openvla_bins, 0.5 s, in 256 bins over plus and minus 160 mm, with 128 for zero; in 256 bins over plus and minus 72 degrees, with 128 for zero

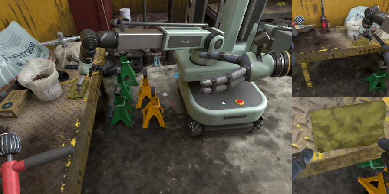R -304 -70 840, -35 62 70, 12 -72 69, 98, tips 0 -49 146, 12 62 147, -12 69 146. L 157 -74 460, -96 2 29, 20 -67 71, 126, tips 0 75 145, 12 -74 147, -12 -74 147. Camera 1024, -4 -73 -68

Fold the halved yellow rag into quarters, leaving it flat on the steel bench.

119 138 136 131 125 125 201 128 121 128 128 124 128 128 121 128 128 128 128 128 128 128 255 128 128 128 128 128 128 128 128 128
